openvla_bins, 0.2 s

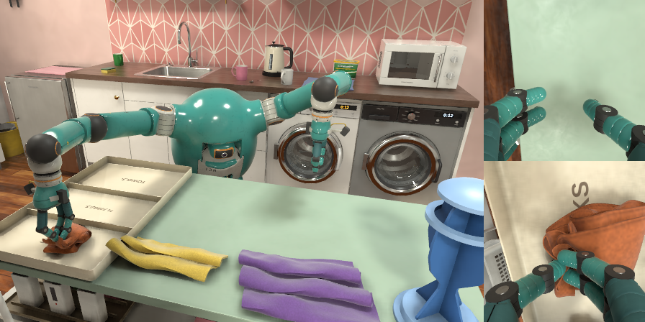R -477 191 914, -3 94 34, 33 -31 89, 0, tips 0 -7 145, 12 1 145, -12 5 147. L 231 9 1096, -1 90 44, -28 42 -86, 38, tips 0 28 145, 12 -27 147, -12 -27 147. Base. Camera 1408, 1 -91 -41

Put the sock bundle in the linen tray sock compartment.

125 136 126 127 125 127 0 128 128 128 128 128 128 128 128 128 128 128 128 128 128 128 76 128 128 128 128 128 128 128 128 128 128 128 128
